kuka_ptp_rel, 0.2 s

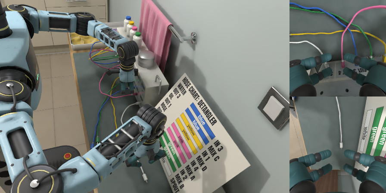R joints 76 82 -76 111 88 -90 29, 417 -384 910, 0 0 -100, 100 0 0, 24, tips 19 -20 109, 19 20 109, -19 20 109, -19 -20 109. L joints 78 13 -82 85 77 -94 -30, 469 -6 883, 1 0 -100, 19 98 0, 23, tips 19 20 109, 19 -20 109, -19 -20 109, -19 20 109. Torso joints 651. Base. Camera 224 -723 1590, 31 65 -69, 93 -34 10

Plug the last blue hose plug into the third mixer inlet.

L: PTP_REL {A1 0.50, A2 -1.23, A3 0.22, A4 1.40, A5 0.90, A6 -0.93, A7 -4.02}
